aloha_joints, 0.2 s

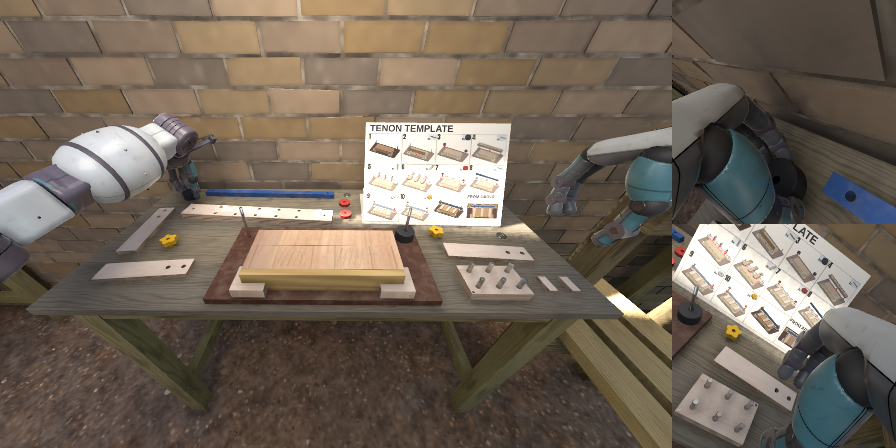R joints 130 79 -69 129 81 -81 42, 612 -331 214, 0 0 -100, 99 14 0, 59, tips 22 18 153, 30 97 154, 5 98 154. L joints 111 55 -65 67 42 -87 73, 901 647 27, 0 0 -100, -42 -91 0, 41, tips 21 -26 153, 30 -86 155, 6 -88 155. Torso joints 279. Camera 264 13 423, 79 12 -60, 15 -99 0
[1.934, 0.957, -1.138, 1.161, 0.726, -1.513, 1.274, 0.34, 0.021, -0.026, 0.153, 0.030, -0.086, 0.155, 0.006, -0.088, 0.155, 2.269, 1.387, -1.208, 2.251, 1.419, -1.414, 0.735, 0.50, 0.022, 0.018, 0.153, 0.030, 0.097, 0.154, 0.005, 0.098, 0.154, 0.279]

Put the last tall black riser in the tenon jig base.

[1.951, 0.963, -1.128, 1.175, 0.727, -1.541, 1.263, 0.21, 0.023, -0.045, 0.149, 0.030, -0.073, 0.152, 0.006, -0.081, 0.153, 2.269, 1.387, -1.208, 2.251, 1.420, -1.413, 0.735, 0.50, 0.022, 0.018, 0.153, 0.030, 0.097, 0.154, 0.005, 0.098, 0.154, 0.280]
